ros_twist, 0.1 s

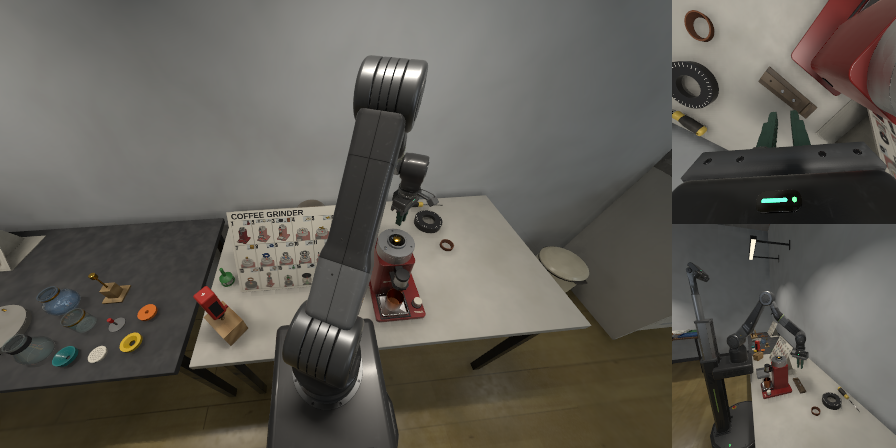R 508 -297 186, -1 0 -100, -68 73 0, 18. Base. Camera -88 -9 817, 69 -6 -73, -8 -100 0

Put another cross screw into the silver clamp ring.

twist: {linear: {x: 0.009, y: -0.009, z: -0.207}, angular: {x: 0.00, y: 0.01, z: -0.14}}
gripper: {position: 0.018}
cmd_vel: {linear: {x: 0.000, y: 0.000}, angular: {z: 0.00}}
